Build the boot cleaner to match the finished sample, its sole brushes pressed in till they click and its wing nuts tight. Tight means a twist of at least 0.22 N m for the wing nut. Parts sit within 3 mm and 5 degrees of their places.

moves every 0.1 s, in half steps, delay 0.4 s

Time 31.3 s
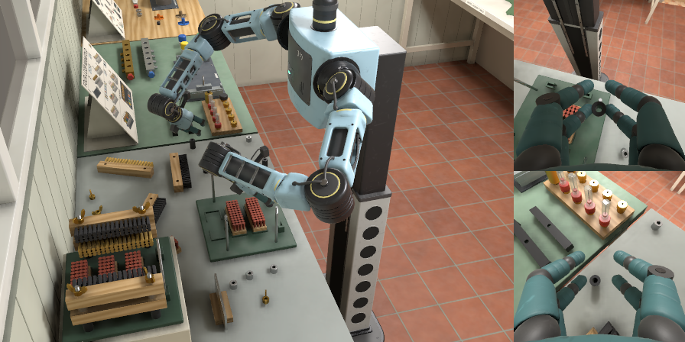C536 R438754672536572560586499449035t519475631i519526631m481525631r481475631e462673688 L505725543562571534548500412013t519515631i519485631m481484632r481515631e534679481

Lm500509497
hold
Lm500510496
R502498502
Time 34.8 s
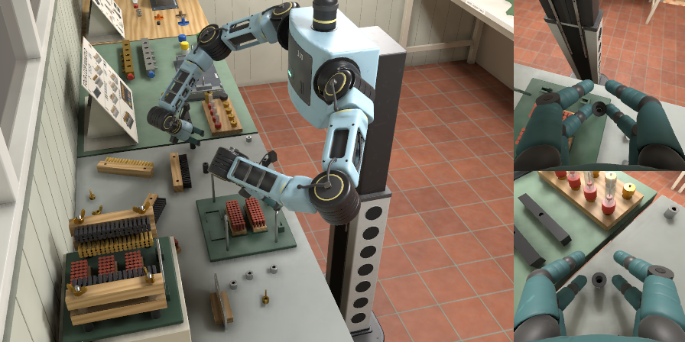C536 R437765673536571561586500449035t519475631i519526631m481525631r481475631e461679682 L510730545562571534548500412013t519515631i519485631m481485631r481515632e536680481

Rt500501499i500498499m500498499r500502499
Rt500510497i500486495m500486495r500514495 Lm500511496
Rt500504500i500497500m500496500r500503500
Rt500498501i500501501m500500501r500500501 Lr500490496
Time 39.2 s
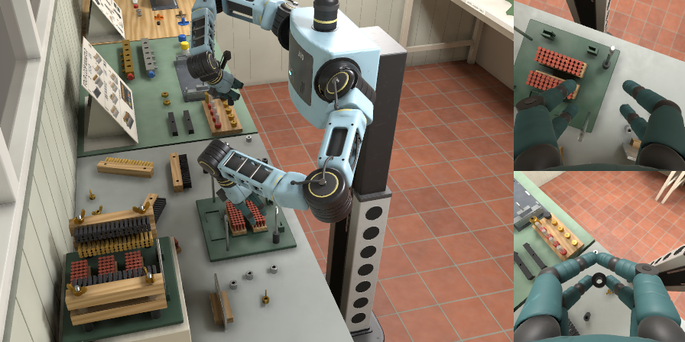C536 R476707649535572561586501450000t519491627i519504626m481514630r481485630e460643690 L487734538533592521555500416057t519537631i519464631m481463631r481537631e532679482

R543552348 L350450503484494524500
R531572356 L350456505484494524500
R519586376t500502500r500515494 L362466507484494522500
R510588400 L378476507486496520500
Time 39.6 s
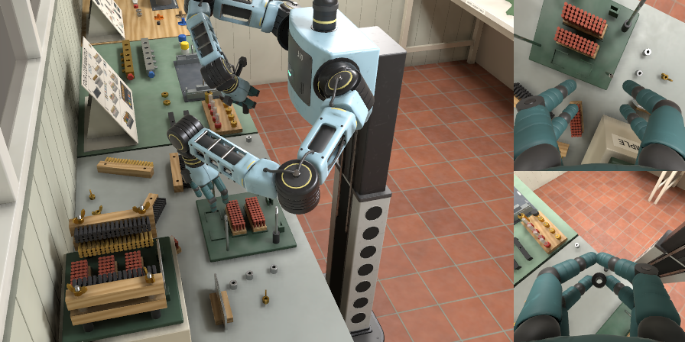C536 R488703626535570562586501449000t519491627i519504626m481514630r481485630e453638665 L462722537519597513558500419057t519537631i519464631m481463631r481537631e517677487

R506578432496502500500 L408490506488496518500
R504564458t500501499i500498499m500486494r500514494 L436500504490498514500
R502540480i500499500m500488495r500513495 L466504504
R502520494t500500499i500501500m500489496r500512495 L486504504
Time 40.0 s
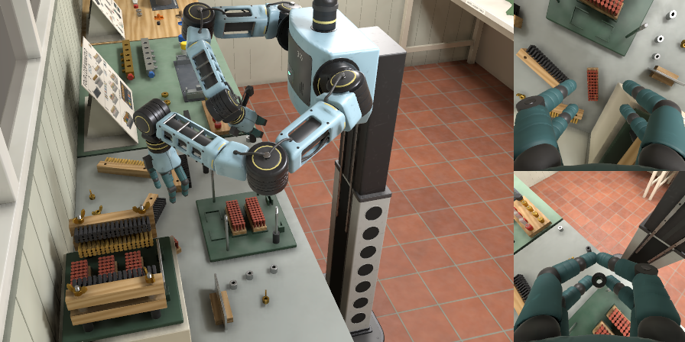C536 R493715602537570562586501448000t519491628i519504626m481514630r481485630e454646639 L437716537508600505561499421057t519537631i519464631m481463631r481537631e501673498

Rt500501500i500500499m500488495
Ri500498498m500486494r500514494
Rt500503499i500495498m500484493r500517493 L502500502500500502500
Rr500516493
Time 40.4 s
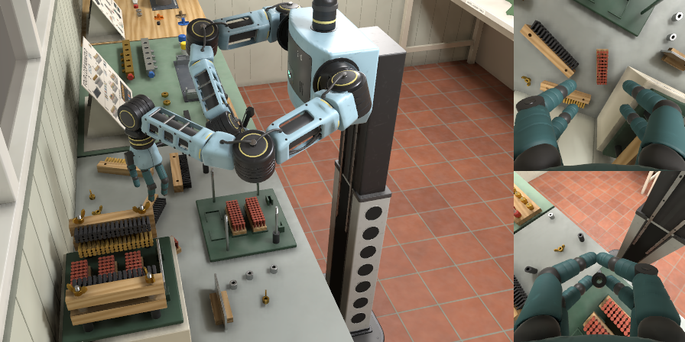C536 R493725595537570561585500448000t519490628i519504626m481515630r481485630e457654629 L426715537502600500562499421057t519537631i519464631m481463631r481537631e495670505

Ri500497499m500485494
R508502510t500501499i500498499m500486494r500514494
R516506528i500499499
R520510534t500501500m500487495
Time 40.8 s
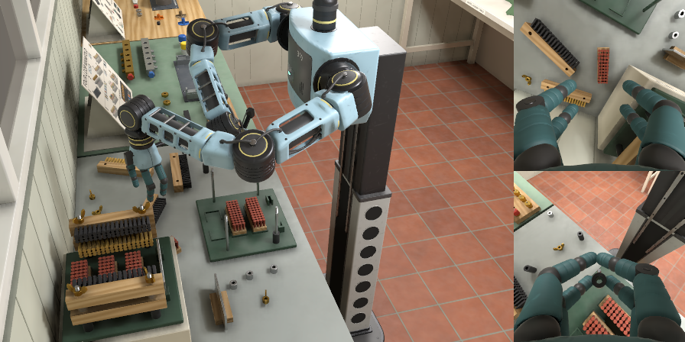C536 R493725595537570560585500448000t519491628i519504626m481514630r481485630e457654629 L425715537500600500562500421057t519537631i519464631m481463631r481537631e494670506

R514512526t500502500i500497499m500485494r500515494
R508516512t500503499i500496498m500484493r500517493
R502520504r500516493
R502520502t500502499i500498499m500486494r500515494
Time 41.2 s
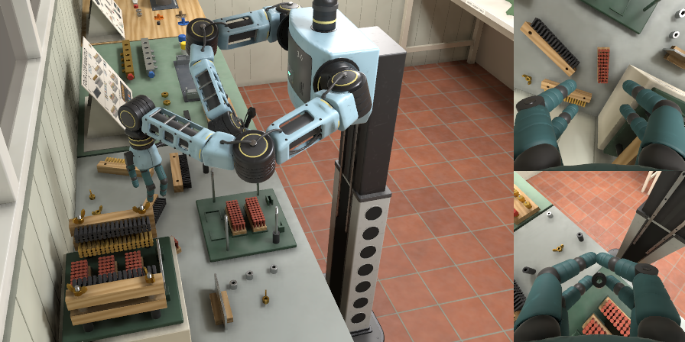C536 R494726597537571560585500448000t519490627i519504626m481515630r481485630e457654630 L425716537500600500562500421057t519537631i519464631m481463631r481537631e495670505

Rt500501499r500514494
Rt500501500i500499500m500487495
hold
Rt500502499i500498499m500486494r500515494
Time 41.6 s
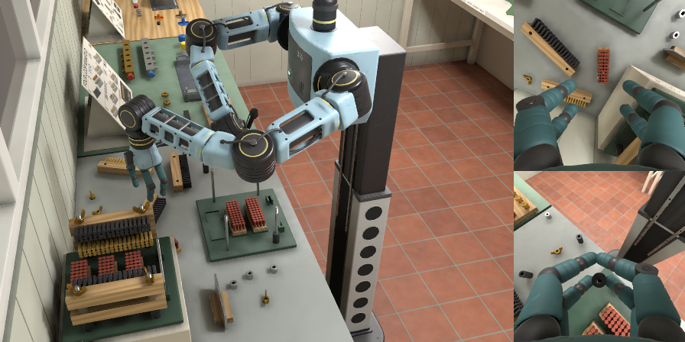C536 R496729599537571560585500448000t519491628i519503626m481514630r481485630e456655632 L425716537500600500562500421057t519537631i519464631m481463631r481537631e495670505

Rt500502499r500514494
Rt500501500i500498499m500487495
R502502502i500499500r500513495
R502522502
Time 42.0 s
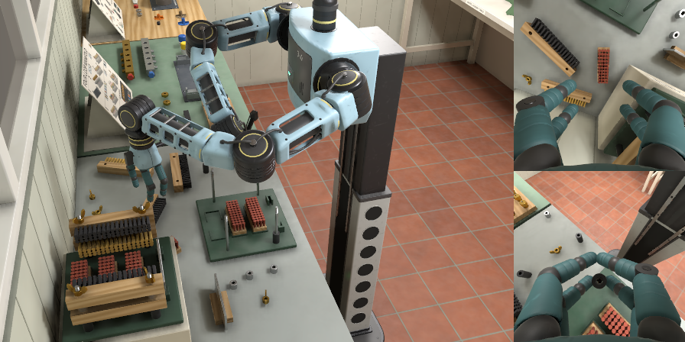C536 R496730599537571560585500448000t519490628i519504626m481515630r481485630e456656631 L425716537500600500562500421057t519537631i519464631m481463631r481537631e495670505

R502544502t500501499m500488495r500512495
R502562502t500500499i500500499m500489496
R500568502t500499500i500501500r500511496
R500572502t500501500i500500499r500512496
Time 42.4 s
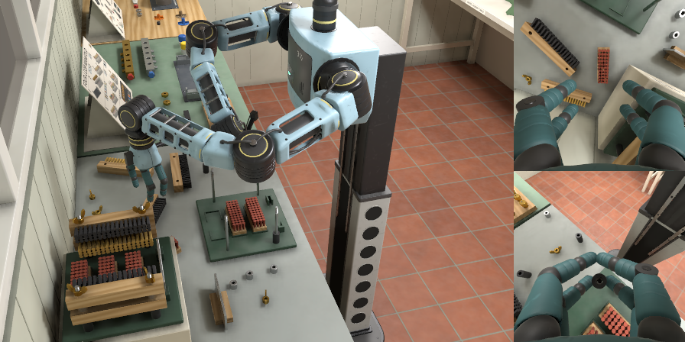C536 R496730599537571560585500448000t519490628i519504626m481515630r481485630e456656631 L425716537500600500562500421057t519537631i519464631m481463631r481537631e495670505

R500572502t500503499i500496498m500485494r500515494
R502570502i500495498m500484493r500516493
R502568502
R502568502i500498499m500486494r500515494
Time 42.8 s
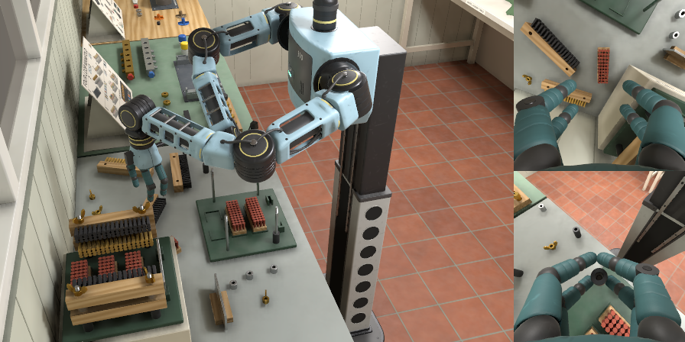C536 R496740599537570561585500448000t519490628i519505626m481515630r481485630e458661629 L425716537500600500562500421057t519537631i519464631m481463631r481537631e495670505

R502566502t500501499r500514494e520550494
R502550502t500501500i500499500m500487495r500513495e516546500
R502532502e510536506
R502516502i500498499m500486494r500514494
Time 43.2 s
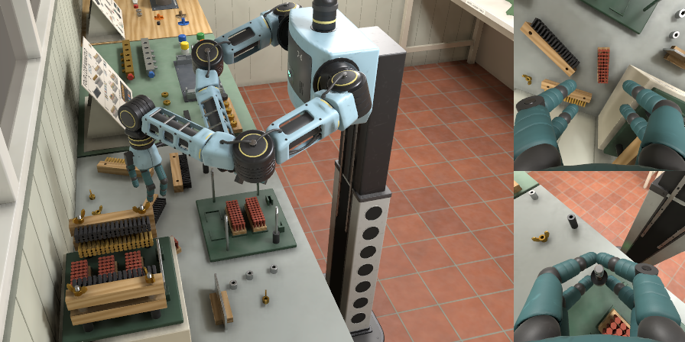C536 R496752599538570561585500448000t519491628i519504626m481515630r481485630e460669627 L425716537500600500562500421057t519537631i519464631m481463631r481537631e495670505

Ri500498499
Rt500501499i500499499m500488495r500512495
Rt500500499i500499500
Rt500499500i500501500m500489496r500511496
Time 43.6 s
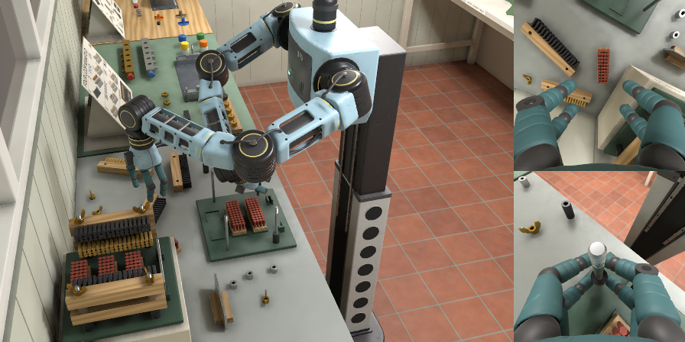C536 R496761599537570561585500448000t519490628i519504626m481515630r481485630e463677626 L425716537500600500562500421057t519537631i519464631m481463631r481537631e495670505

Rt500501500i500499500m500488495r500512495
Rt500503499i500496498m500485493r500515493
Rt500504499i500495498m500484493r500516493
R500498504t500503499i500496498
Rt500502499i500498499m500486494r500515494
Rt500501500m500487495r500513495
Rt500501500i500499500m500488495
R502500502t500500499i500499500r500512495
Rt500500499i500501500m500489496
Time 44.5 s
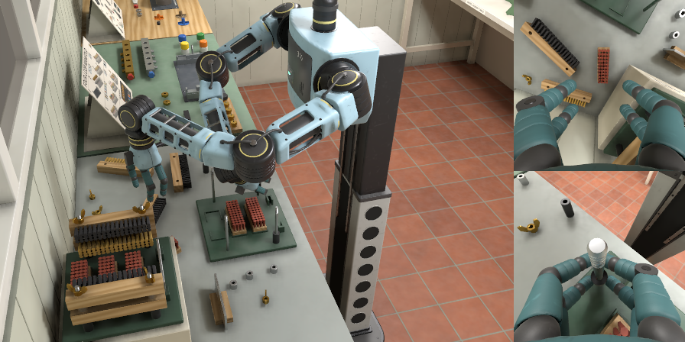C536 R496761599537571560585500448000t519491628i519504626m481515630r481485630e463677627 L425716537500600500562500421057t519537631i519464631m481463631r481537631e495670505

Rt500499500r500511496
R502504502t500502500i500498499m500486495r500513495
R502514502t500504499i500495498m500483493r500517493
R502520502i500494497m500483492
R502520502t500502499i500496498m500484493r500516493e510520500
R500514502t500501499i500498499m500486494r500514494e508518504
Rt500501500i500499500m500488495r500513495
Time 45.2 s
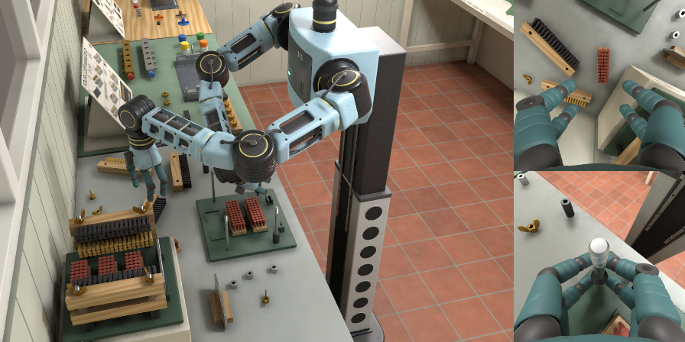C536 R496762599537571560585500448000t519490628i519504626m481515630r481485630e463678627 L425716537500600500562500421057t519537631i519464631m481463631r481537631e495670505

Rt500501500i500501500r500512495
Rt500501500i500499500
Ri500499499
Rt500500499i500499500m500489496
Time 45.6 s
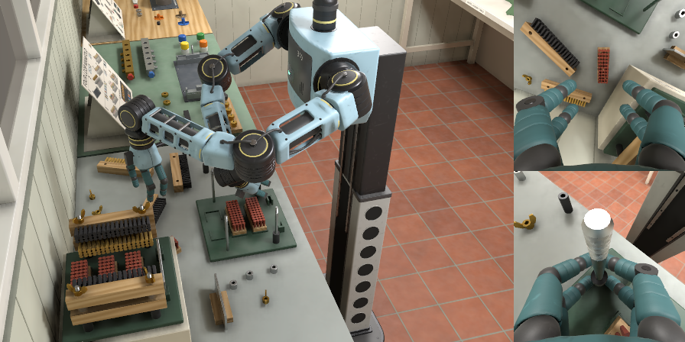C536 R496765599537570561585500448000t519490628i519504626m481515630r481485630e465680627 L425716537500600500562500421057t519537631i519464631m481463631r481537631e495670505

Rt500499500i500501500r500511496 L500500502
R502500502t500496501i500505502m500494498r500506498 L490512510
R500498500t500490503i500514504m500503500r500497500 L482530516
R498492496t500486503i500519504m500510501r500490501 L482568512
R494480492i500516503m500511501r500490501 L490604502
R496458494m500511501 L502630490
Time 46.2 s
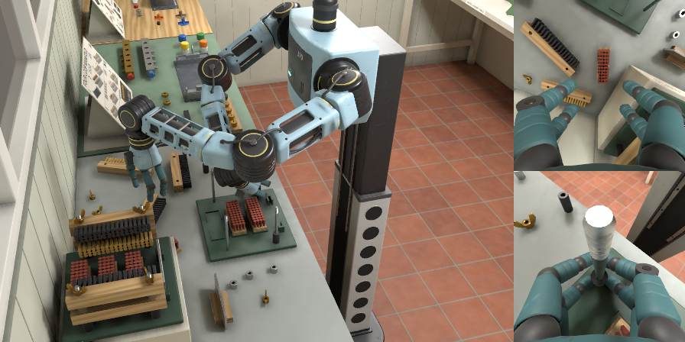C536 R495765599537571560585500448000t519490628i519505626m481515630r481485630e465681627 L425716537500600500562500421057t519537631i519464631m481463631r481537631e495670505

R502436504 L514640480
R516410534t500499500m500502500 L520630476
R528390566m500499500 L520612478
R540382598 L516586484
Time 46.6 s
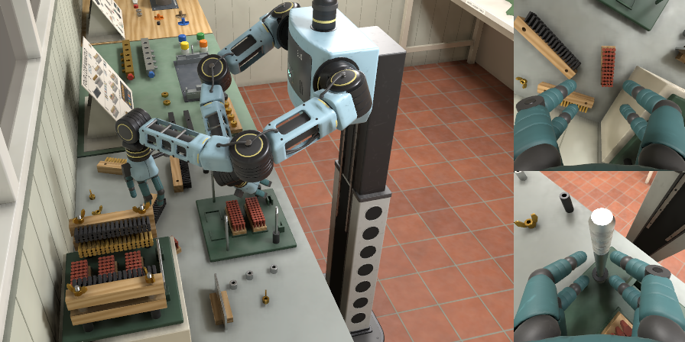C536 R495763598537571560585500448030t519476631i519522631m481523631r481477631e465680627 L422728538501600500562500421057t519537631i519464631m481463631r481537631e493673509

R545390620502504498500 L512560490
R543414630502522498500 L508534496
R537442628502544498500
R525476614504570498500
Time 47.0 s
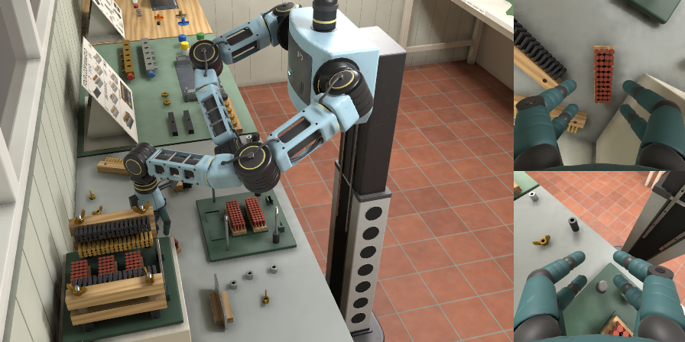C536 R497748604537571560585500448034t519475631i519525631m481527631r481475631e458672632 L425749534501600500562500421057t519537631i519464631m481463631r481537631e496681511

R516506594502590496500
R504536574502602496500
R498556558502608498500
R492574542502610498500e589532662
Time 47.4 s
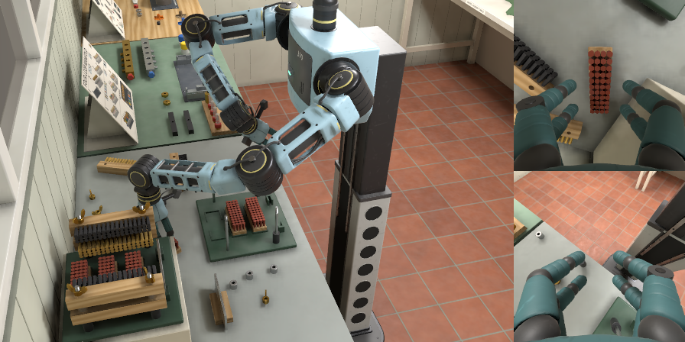C536 R504734625545572553576500436034t519475631i519525631m481526631r481474631e452660654 L426756533500600500562500421057t519537631i519464631m481463631r481537631e497684511

R488582532502606500500e599538640
R488578522500590500500e592540604
R490564514500568502500e570528568
R494540506500542502500
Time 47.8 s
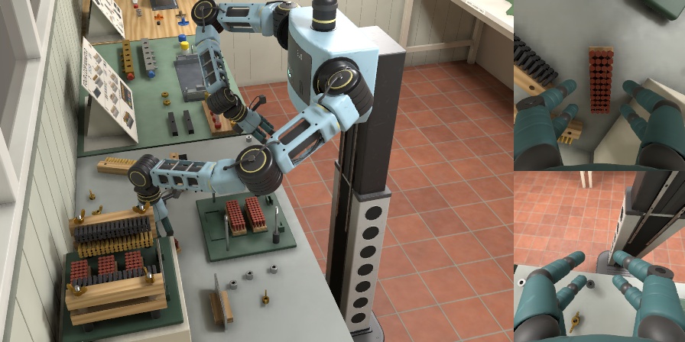C536 R504740636568571519528499404034t519475631i519525631m481526631r481474631e458659686 L425756534500600500562500421057t519537631i519464631m481463631r481537631e497684511

R498520502
hold
hold
hold
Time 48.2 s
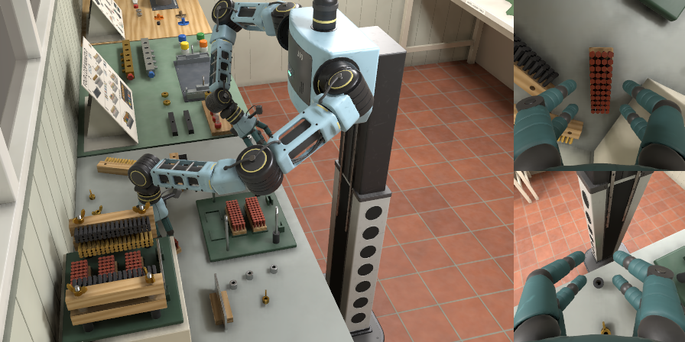C536 R502753639570570484478500403034t519475631i519525631m481526631r481474631e472666705 L425755534500600500562500421057t519537631i519464631m481463631r481537631e497684511

hold
hold
R502498498
R504498496
hold
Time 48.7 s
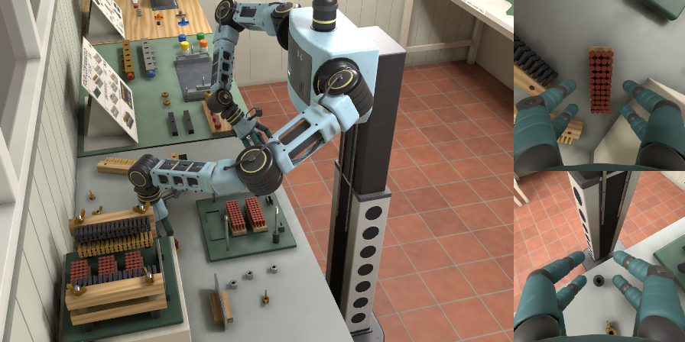C536 R502755639568570480472500404034t519475631i519525631m481526631r481474631e475666708 L425756534500600500562500421057t519537631i519464631m481463631r481537631e497684511

hold
hold
L504516498
L504534496500500502500
L504546496
